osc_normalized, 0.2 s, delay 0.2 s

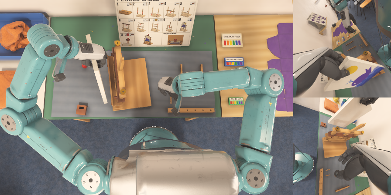R 325 -20 380, -23 -26 -94, 63 70 -35, 32, tips 15 24 124, 24 71 125, 6 71 125. L 427 258 465, -1 13 -99, -31 94 13, 10, tips 17 -31 125, 27 -55 125, 8 -56 125. Base. Camera 178 80 1154, 18 -1 -98, -1 -100 0

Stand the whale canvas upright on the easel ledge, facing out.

[0.000, 0.000, 0.000, 0.000, 0.000, 0.000, 0.32, 0.000, 0.000, 0.000, 0.000, 0.000, 0.000, 0.000, 0.000, 0.000, 0.137, -0.049, -0.082, -0.071, 0.048, -0.014, 1.00, 0.000, 0.000, 0.000, 0.000, 0.000, 0.000, 0.000, 0.000, 0.000, 0.000, 0.000, 0.000]
